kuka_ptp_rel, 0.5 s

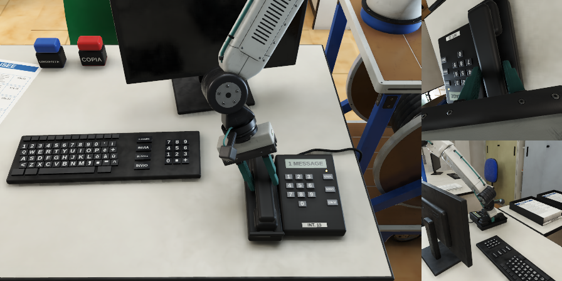R joints -43 51 87 40 53 -70, 645 509 57, -38 34 -86, 91 0 -41, 39. Camera 759 1017 768, 0 -66 -75, -100 0 0

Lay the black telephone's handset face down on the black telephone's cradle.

PTP_REL {A1 0.27, A2 -0.52, A3 -0.03, A4 -0.35, A5 0.53, A6 0.25}
GRIP(50.1)
